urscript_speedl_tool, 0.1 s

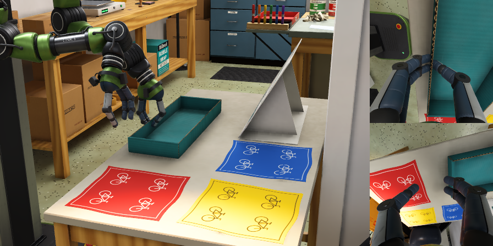R -192 485 1413, 16 99 -5, 43 -2 90, 49, tips 0 -34 145, 12 32 147, -12 33 146. L -120 584 1647, 0 100 0, 93 0 -36, 0, tips 0 7 145, 12 -8 146, -12 -8 146. Base. Camera 621, 0 34 94, 100 1 0

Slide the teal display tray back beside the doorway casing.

speedl(in_tool([0.007, 0.012, 0.000, -0.05, 0.09, -0.67]), a=5) # right
rq_move(155) # right
set_thumb([0.000, 0.000, 0.000]) # right
set_index([0.000, 0.000, 0.000]) # right
set_middle([0.000, 0.000, 0.000]) # right
speedl(in_tool([-0.003, 0.017, 0.000, 0.00, 0.00, 0.00]), a=5) # left
rq_move(255) # left
set_thumb([0.000, 0.000, 0.000]) # left
set_index([0.000, 0.000, 0.000]) # left
set_middle([0.000, 0.000, 0.000]) # left
set_base([0.000, 0.000, 0.00])
